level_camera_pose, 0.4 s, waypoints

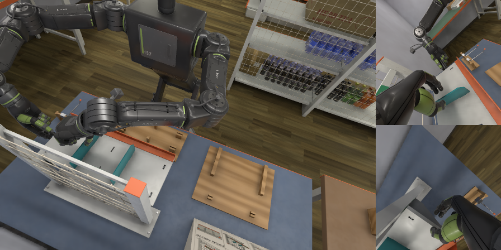R -419 641 362, 86 39 -34, -38 92 10, 30, tips 15 24 124, 23 69 126, 6 69 126, -10 40 66, -22 40 59. L -271 569 298, -11 99 -9, 96 8 -28, 22, tips 15 -29 124, 24 -65 126, 6 -65 125, -10 -40 66, -21 -39 59. Base. Camera 1632, 9 83 56, 99 -11 0
R395660340586539466462592510030t500500500i500500500m500500500r500500500l500500500 L432642325489599491596508472022t500500500i500500500m500500500r500500500l500500500 B500500500

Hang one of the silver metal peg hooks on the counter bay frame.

Rm500501500l500500499 L457626325468592476595529486022
